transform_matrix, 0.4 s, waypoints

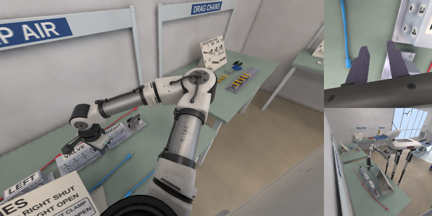R 614 94 115, 7 10 -99, 74 66 12, 28. Base. Head -25 43. Camera 245 -35 632, 66 -31 -68, -43 -90 0
matrix: -0.666 0.743 0.074 0.614 0.746 0.658 0.103 0.094 0.028 0.124 -0.992 0.115; gripper: 0.028
base: 0.000 0.000 0.000
head: -0.442 0.754

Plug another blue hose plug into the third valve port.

matrix: -0.383 0.924 0.002 0.579 0.924 0.383 -0.002 0.004 -0.002 0.001 -1.000 0.090
